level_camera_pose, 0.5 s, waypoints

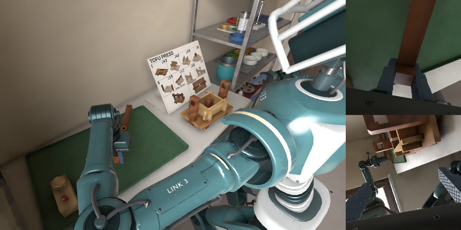R 429 488 789, -87 32 -39, 28 95 15, 110. L -178 538 386, 1 100 2, 100 -1 3, 24. Base. Camera 1448, 2 64 76, 100 -3 0
R607622447413532461528595515110 L455634347501600502600499503024 B500500500

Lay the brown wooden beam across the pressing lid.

R607622447414532460527595516110 L456633351502600504598499481000
